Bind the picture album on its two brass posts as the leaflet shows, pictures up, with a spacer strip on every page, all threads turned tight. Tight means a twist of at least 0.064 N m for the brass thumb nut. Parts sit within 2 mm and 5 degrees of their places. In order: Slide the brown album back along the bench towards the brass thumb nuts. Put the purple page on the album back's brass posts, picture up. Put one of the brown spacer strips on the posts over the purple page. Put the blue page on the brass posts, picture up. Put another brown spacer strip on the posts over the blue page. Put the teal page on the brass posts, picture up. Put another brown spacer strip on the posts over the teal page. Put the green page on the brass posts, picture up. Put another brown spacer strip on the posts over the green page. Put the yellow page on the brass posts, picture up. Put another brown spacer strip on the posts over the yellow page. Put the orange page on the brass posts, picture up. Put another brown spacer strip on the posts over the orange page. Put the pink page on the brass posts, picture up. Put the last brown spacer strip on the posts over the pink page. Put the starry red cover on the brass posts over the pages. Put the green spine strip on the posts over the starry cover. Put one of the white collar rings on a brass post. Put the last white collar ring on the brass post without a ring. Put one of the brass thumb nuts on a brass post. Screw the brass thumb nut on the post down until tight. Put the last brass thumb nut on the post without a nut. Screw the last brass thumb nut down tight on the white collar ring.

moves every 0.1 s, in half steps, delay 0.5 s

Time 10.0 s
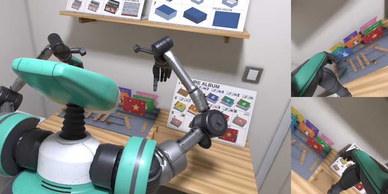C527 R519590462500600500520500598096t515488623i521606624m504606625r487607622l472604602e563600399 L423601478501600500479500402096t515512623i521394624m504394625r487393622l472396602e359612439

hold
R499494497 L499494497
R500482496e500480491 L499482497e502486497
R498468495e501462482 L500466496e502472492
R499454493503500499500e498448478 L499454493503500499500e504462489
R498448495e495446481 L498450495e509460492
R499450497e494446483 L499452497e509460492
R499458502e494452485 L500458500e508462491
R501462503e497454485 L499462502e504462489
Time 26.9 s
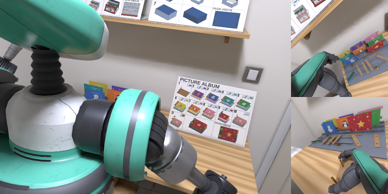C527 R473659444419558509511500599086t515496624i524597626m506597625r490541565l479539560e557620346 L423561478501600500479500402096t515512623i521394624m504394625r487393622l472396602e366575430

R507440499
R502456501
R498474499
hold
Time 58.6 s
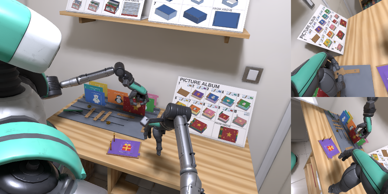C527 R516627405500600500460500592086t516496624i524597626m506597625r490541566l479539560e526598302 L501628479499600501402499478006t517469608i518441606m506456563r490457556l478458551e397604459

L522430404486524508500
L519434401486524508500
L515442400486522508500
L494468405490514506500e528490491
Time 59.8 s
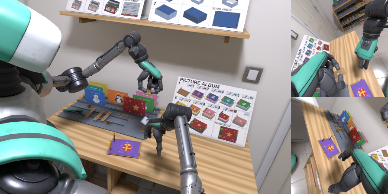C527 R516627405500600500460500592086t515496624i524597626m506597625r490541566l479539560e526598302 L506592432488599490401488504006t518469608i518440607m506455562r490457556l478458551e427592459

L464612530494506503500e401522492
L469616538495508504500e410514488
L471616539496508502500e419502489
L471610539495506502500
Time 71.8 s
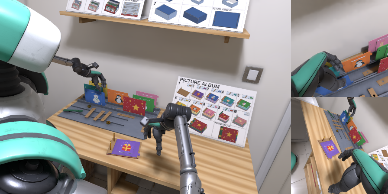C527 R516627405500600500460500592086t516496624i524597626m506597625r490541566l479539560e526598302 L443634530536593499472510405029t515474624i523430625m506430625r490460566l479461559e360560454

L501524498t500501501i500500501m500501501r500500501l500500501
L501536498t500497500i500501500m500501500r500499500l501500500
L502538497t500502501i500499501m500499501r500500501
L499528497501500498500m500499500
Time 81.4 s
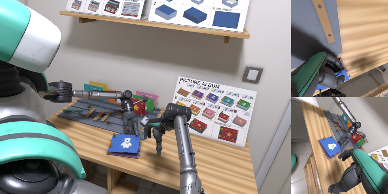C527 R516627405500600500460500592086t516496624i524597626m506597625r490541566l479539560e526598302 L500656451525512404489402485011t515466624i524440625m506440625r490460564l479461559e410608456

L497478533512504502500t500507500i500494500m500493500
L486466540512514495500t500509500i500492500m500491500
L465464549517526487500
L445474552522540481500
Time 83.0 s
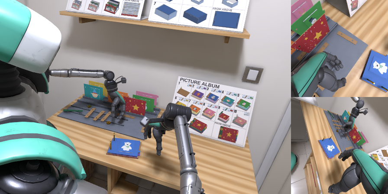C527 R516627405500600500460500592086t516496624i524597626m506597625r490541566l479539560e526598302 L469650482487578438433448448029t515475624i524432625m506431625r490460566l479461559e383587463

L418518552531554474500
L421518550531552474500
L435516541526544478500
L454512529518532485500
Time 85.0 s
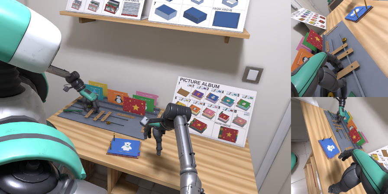C527 R516627405500600500460500592086t516496624i524597626m506597625r490541566l479539560e526598302 L429664512504600499402504521029t515475624i524432625m506431625r490460566l479461559e368574460

Lt500496500i500503500
Lt500498500
Lt501493498i500503499m500502499
Lt501487496i499505498m500505497r500500497l501499498
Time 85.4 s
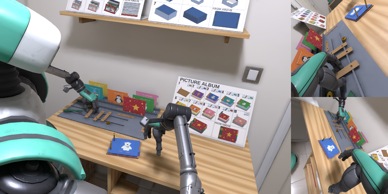C527 R516627404500600500460500592086t516496624i524597626m506597625r490541566l479539560e526598302 L429665512504600500402504521022t515473624i524436625m506436625r490460566l479461559e368575460

Lt502483495i499507498m499507497
L501500498r500500497l501500497
L501494498t501484495i499508497m499508497r500500497l500500498
L500488500l500500498
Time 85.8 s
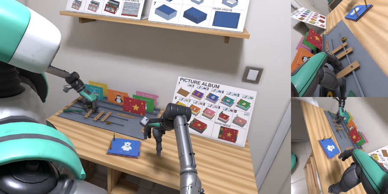C527 R516627404500600500460500592086t515496624i524597626m506597625r490541566l479539560e526598302 L429665512504600500402504521018t515472625i524439625m506439625r490460566l479461559e368575460

L500478500r500500497l500500498
L500472500
L500472500i498508498r500499497l500499498
L500478500
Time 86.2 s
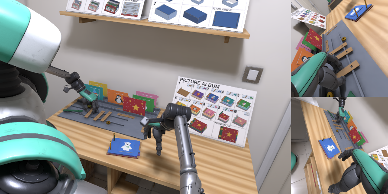C527 R516627405500600500460500592086t515496624i524597626m506597625r490541566l479539560e526598302 L429665512504600500402504521015t515470624i524439625m506439625r490460562l479461557e368575460

L500486500l500499498
Lr499499498l500499498
L500500500
hold
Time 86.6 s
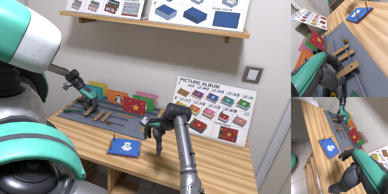C527 R516627405500600500460500592086t516496624i524597626m506597625r490541566l479539560e526598302 L429660512504600500402504521015t515470624i524440625m506440625r490460559l479461554e367572459

L502498497r500498499
L511488485
L524478470
L543466444500498500500
L559460423
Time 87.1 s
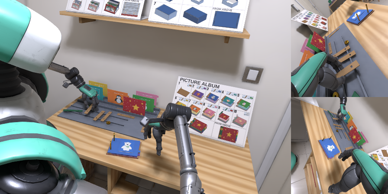C527 R516627405500600500460500592086t516496624i524597626m506597625r490541566l479539560e526598302 L429658512504600500402504521015t515470624i523439625m506440625r490458556l478459552e367570459

L567466409498496499500
L573478403498496499500
L576484403500496500500
L576486403t501485496m500507497
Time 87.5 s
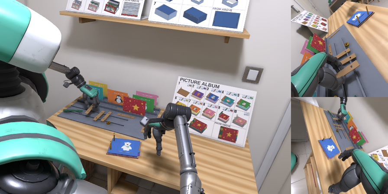C527 R516627405500600500460500592086t516496624i524597626m506597625r490541566l479539560e526598302 L432656508504600500402504521015t515470624i523439625m506440625r490457556l478459551e366567458

L576486403498496499500
L577488401
L577488401499496497500
L573492408499496497500t500486496i499507498
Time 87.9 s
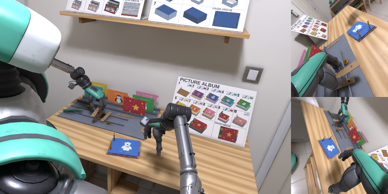C527 R516627404500600500460500592086t515496624i524597626m506597625r490541566l479539560e526598302 L445649490504600499402504519015t515469624i523439625m506440625r490457555l478459551e364558456

L558502427t500487496e524536518
L541508447498496499500m500506498e519542515
L533510461500496500500t501488497e531512515
L531510465i499506498e548478516
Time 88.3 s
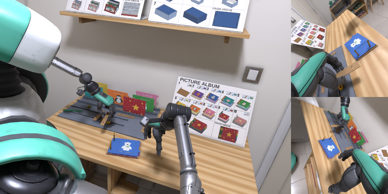C527 R516627405500600500460500592086t516496624i524597626m506597625r490541566l479539560e526598302 L461646468503600499401503517015t515470624i523440625m506440625r490457555l478459551e367556458

L531514462t501489497e554476514
L525512468499498497500m500505498e545488509
L513508482i500505498e520500505
Lt501489497e502502501
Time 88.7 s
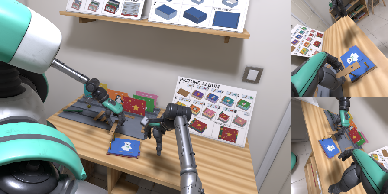C527 R516627404500600500460500592086t515496624i524597626m506597625r490541566l479539560e526598302 L473646452503600498401504515015t514470624i523440625m506440625r490457555l478459551e373561461

hold
hold
L495502502t501488497m499506498
L486506501497498501500
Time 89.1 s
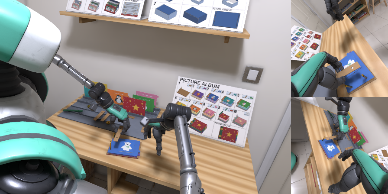C527 R516627404500600500460500592086t516496624i524597626m506597625r490541566l479539560e526598302 L479649444503600499401503514015t514470624i523440625m506439625r490457556l478459551e384557464

L475508500495496502500
L466512499494496503500
L468514500494496503500
L473514499494498503500e466530490
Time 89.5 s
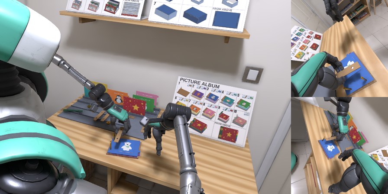C527 R516627405500600500460500592086t516496624i524597626m506597625r490541566l479539560e526598302 L480649443504600498401504513015t514470624i524440625m507439625r490457555l478459551e384558464

L485510498e482520495
L494508499e498508499
Le502498501
hold
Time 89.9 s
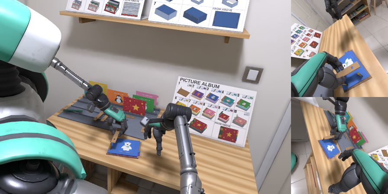C527 R516627405500600500460500592086t516496624i524597626m506597625r490541566l479539560e526598302 L475651444503600495401504511015t514470624i524440625m506439626r490457555l478459551e378561463

Lt502489497m500506497
hold
hold
hold
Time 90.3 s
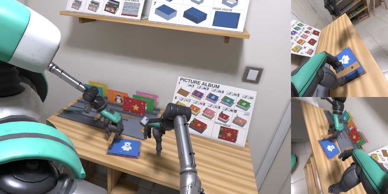C527 R516627405500600500460500592086t516496624i524597626m506597625r490541566l479539560e526598302 L472653443502600493401503510015t514470624i524440625m506439626r490457555l478459551e374565462

L503498499501498498500
Lt501488496i499506498
L501502498
L501506498t501487496
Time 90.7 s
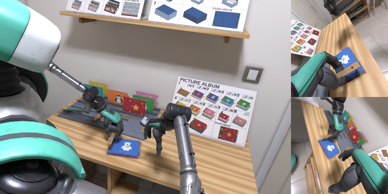C527 R516627405500600500460500592086t516496624i524597626m506597625r490541566l479539560e526598302 L471654443502600493401503510015t515470624i524440625m506439625r490457555l478459551e374565462

L500510500t502485496i499507498m500507497
L500510500t502484496i498508498m500508497
hold
L500502500
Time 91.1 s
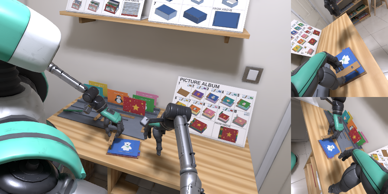C527 R516627405500600500460500592086t515496624i524597626m506597625r490541566l479539560e526598302 L472653443503600493400503509015t515470624i524440625m506440625r490457555l478459551e374565462

Lt502485496i499507498m499507497
Lt501487496i500506498m499506497
Lt501489497i500505498m499505498
L500498500
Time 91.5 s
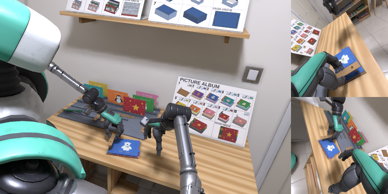C527 R516627405500600500460500592086t515496624i524597626m506597625r490541566l479539560e526598302 L472655443502600493400503509015t515470624i524440625m507440625r490457555l478459551e376565463

L500494500t501490497
L500492500t501489497
L500490500
L498490499t502487496
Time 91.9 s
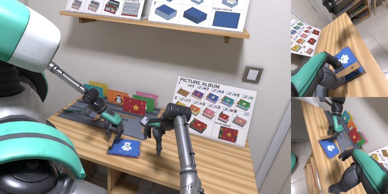C527 R516627405500600500460500592086t516496624i524597626m506597625r490541566l479539560e526598302 L472656443503600493400503509015t515470624i524440625m507440625r490457555l478459551e376564463

L498492499i499506498m500506497
hold
Lt501486496
Lt501485496i498507498m499507498
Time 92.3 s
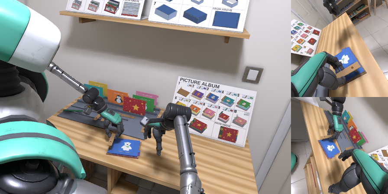C527 R516627405500600500460500592086t515496624i524597626m506597625r490541566l479539560e526598302 L472654443503600493400503509015t515470624i524440625m506440625r490457555l478459551e375565463

L500498500m499507497
hold
Li499508497
hold
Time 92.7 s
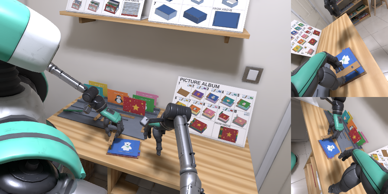C527 R516627405500600500460500592086t516496624i524597626m506597625r490541566l479539560e526598302 L472653443503600493400503509015t516470624i524440625m507440625r490457555l478459551e373566462

L500496500t501486496m500506497
L501490498
L501488498e498496496
L500490500e503488499
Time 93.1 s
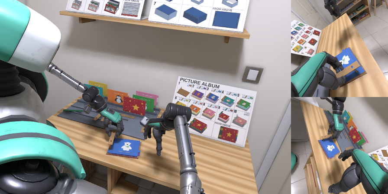C527 R516627405500600500460500592086t516496624i524597626m506597625r490541566l479539560e526598302 L472653443503600493400503509015t516470624i523439625m506440625r490457555l478459551e373566462

Le502490501
hold
hold
hold
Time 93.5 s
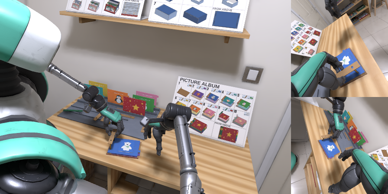C527 R516627405500600500460500592086t515496624i524597626m506597625r490541566l479539560e526598302 L472652443503600493400503509015t515470624i523440625m506440625r490457555l478459551e372566462

L499500502497502501500
L499502502
L499506502496504502500
L499510502495504502500t500485496i499507498
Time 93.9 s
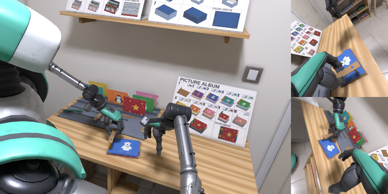C527 R516627405500600500460500592086t515496624i524597626m506597625r490541566l479539560e526598302 L472651443503600493400503509015t515470624i523440625m506440625r490457555l478459551e373565462

L500508500
L500506500498502499500
hold
hold
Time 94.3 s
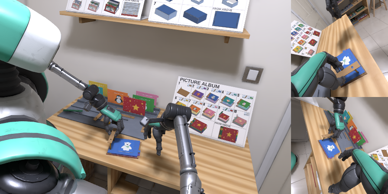C527 R516627405500600500460500592086t515496624i524597626m506597625r490541566l479539560e526598302 L472651443502600492401503510015t515470624i523440625m506440625r490457555l478459551e374564462

Lt501487496i499506498m499506498
hold
hold
L503500499500496500500
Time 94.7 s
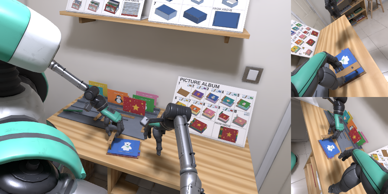C527 R516627405500600500460500592086t516496624i524597626m506597625r490541566l479539560e526598302 L472653443501599489401503513015t515470624i523440625m507440625r490457555l478459551e376562463

L503502499497494501500
L500502500
L499502502500498500500
L497502501
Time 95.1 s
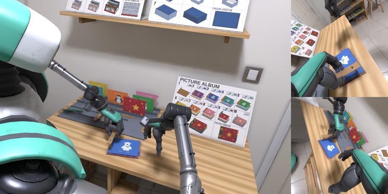C527 R516627405500600500460500592086t516496624i524597626m506597625r490541566l479539560e526598302 L472653443501599489401503513015t515470624i523440625m506439625r490457555l478459551e376562463

L497502498
L499502497
L504500498
L502500501
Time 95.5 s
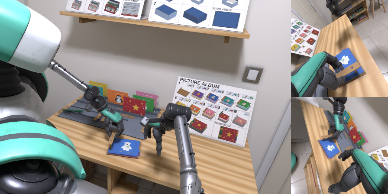C527 R516627405500600500460500592086t515496624i524597626m506597625r490541566l479539560e526598302 L472654443501599488401502510015t515470624i523440625m506439625r490457555l478459551e377562463

L501502503
L499502502
L497502501
L498506499
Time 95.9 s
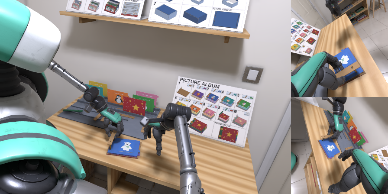C527 R516627405500600500460500592086t516496624i524597626m506597625r490541566l479539560e526598302 L472654443501599488400502510015t515470624i523440625m506439625r490457555l478459551e376563463

L501508498
hold
hold
hold
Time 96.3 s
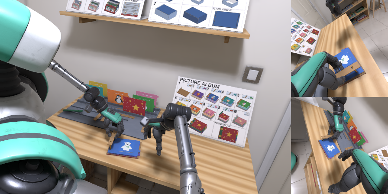C527 R516627405500600500460500592086t516496624i524597626m506597625r490541566l479539560e526598302 L472654443501599488400502510015t515470624i523440625m506439625r490457555l478459551e377562463

L498506499
L497516501501500498500
L497526501
L498532499501500498500
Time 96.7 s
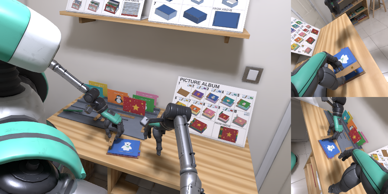C527 R516627405500600500460500592086t515496624i524597626m506597625r490541566l479539560e526598302 L472656443501599488400502510015t514470624i523440625m506439625r490457555l478459551e378562463

L498528499501500498500
L498520499t501490497i499505498m500505498
L499510502501500498500t500497499i500502499m500502499
L500502500t500501500i500499500m500499500
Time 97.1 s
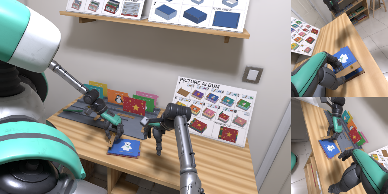C527 R516627405500600500460500592086t515496624i524597626m506597625r490541566l479539560e526598302 L472658443502599489400503509015t514470624i523440625m506439625r490457555l478459551e379562464

Lt500501500m500498500
Lt500501500i500498500m500498500
Lt500502500i500497500m500497500
Lt500505500i500493500m500493500r500501501l500501501
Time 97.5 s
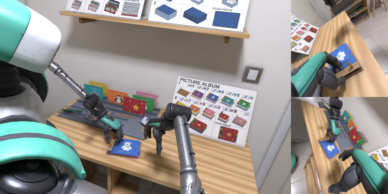C527 R516627405500600500460500592086t515496624i524597626m506597625r490541566l479539560e526598302 L472663443503599489401504510016t514470624i523439625m506439625r490457555l478459551e381564465

Lt501506500i500492500m500492500r500501502l500501504
Lt501504500r500502506l500501503
Lr500501504l501501506
Lr500503504l501501504
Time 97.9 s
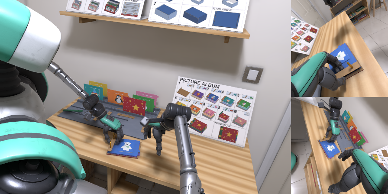C527 R516627405500600500460500592086t515496624i524597626m506597625r490541566l479539560e526598302 L472663443503599489401504510020t514472624i523438625m506437625r490457555l478459551e381565465

Lr500502504l501501504
Lr500501505
hold
Lr500499505
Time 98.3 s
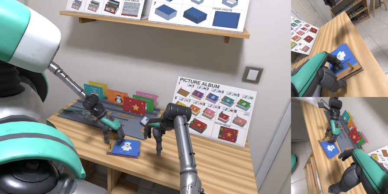C527 R516627405500600500460500592086t516496624i524597626m506597625r490541566l479539560e526598302 L472663443503599489401504510033t515478624i523429625m506429625r490459560l478460555e381565465

L498500499
L500490500r500498505
L500476500
L500456500r500500499
L498444499r500500498
